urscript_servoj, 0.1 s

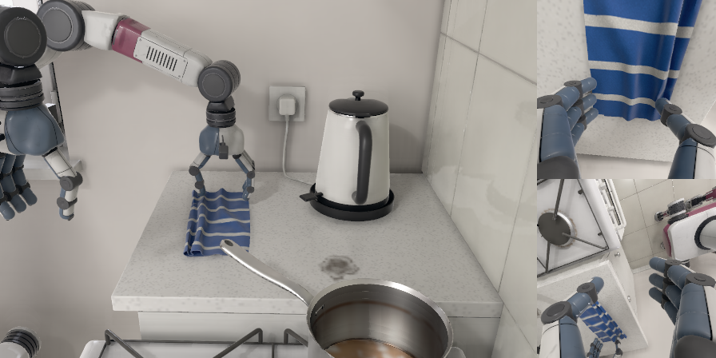R joints 159 38 62 107 129 86 73, 508 -174 1083, 1 0 -100, -96 27 -1, 60, tips 0 -40 145, 23 38 147, 0 38 147, -23 38 147. L joints 143 -1 11 59 -8 -67 14, 725 177 944, 0 0 -100, -100 -7 0, 78, tips 0 48 145, 23 -47 147, 0 -48 147, -23 -47 147. Torso joints 120. Camera 843 -807 1416, -2 91 -41, 100 2 0
servoj([2.7834, 0.6555, 1.0745, 1.8653, 2.2525, 1.5096, 1.2815]) # right
rq_move(134) # right
set_thumb([0.000, -0.040, 0.145]) # right
set_index([0.023, 0.038, 0.147]) # right
set_middle([0.000, 0.038, 0.147]) # right
set_ring([-0.023, 0.038, 0.147]) # right
servoj([2.4946, -0.0209, 0.1848, 1.0245, -0.1483, -1.1687, 0.2507]) # left
rq_move(97) # left
set_thumb([0.000, 0.048, 0.145]) # left
set_index([0.023, -0.047, 0.147]) # left
set_middle([0.000, -0.048, 0.147]) # left
set_ring([-0.023, -0.047, 0.147]) # left
set_torso([0.120])

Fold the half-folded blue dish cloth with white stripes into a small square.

servoj([2.7819, 0.6552, 1.0738, 1.8650, 2.2520, 1.5088, 1.2811]) # right
set_thumb([0.000, -0.039, 0.145]) # right
set_index([0.023, 0.038, 0.146]) # right
set_ring([-0.023, 0.038, 0.146]) # right
servoj([2.4917, -0.0232, 0.1860, 0.9697, -0.1452, -1.2206, 0.2448]) # left
rq_move(87) # left
set_thumb([0.000, 0.052, 0.145]) # left
set_index([0.023, -0.051, 0.147]) # left
set_middle([0.000, -0.051, 0.147]) # left
set_ring([-0.023, -0.051, 0.147]) # left
